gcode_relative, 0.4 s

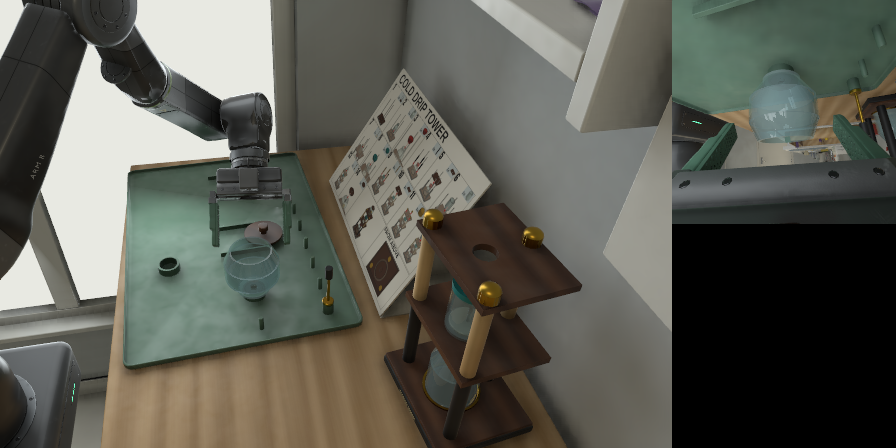R 459 254 103, -10 -76 -64, 99 -13 0, 110. Base. Camera 416 -498 734, 19 76 -62, 97 -22 3

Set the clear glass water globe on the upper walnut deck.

G91 G1 X-4.4 Y-32.2 Z-26.4 A-0.1 B0.1 C0.0 S110.0
